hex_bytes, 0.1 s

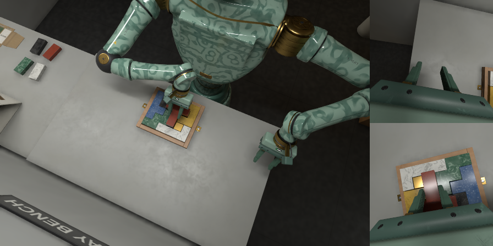R -35 894 320, -19 89 -42, -91 -1 41, 34. L 299 803 97, -24 87 -43, -88 0 48, 47. Base. Camera 1823, 1 96 30, 100 -1 0

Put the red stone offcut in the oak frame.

80580080D800800800C7480080080080080080091A800800800
